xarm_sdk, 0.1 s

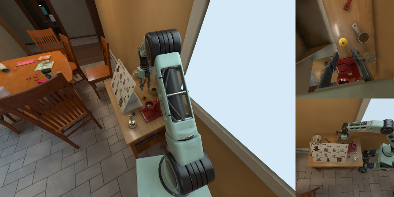R 615 62 156, 0 0 -100, 35 -94 0, 50. Base. Head -8 48. Camera -1 125 699, 66 -9 -74, -13 -99 0
arm.set_servo_cartesian([614.7, 62.0, 155.9, 179.8, 0.2, 20.6])
arm.set_gripper_position(310)
base.move(0.0, 0.0, 0.0)
head.move(-7.7, 47.9)

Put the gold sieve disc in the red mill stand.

arm.set_servo_cartesian([622.1, 66.0, 143.5, 179.7, -0.3, 20.7])
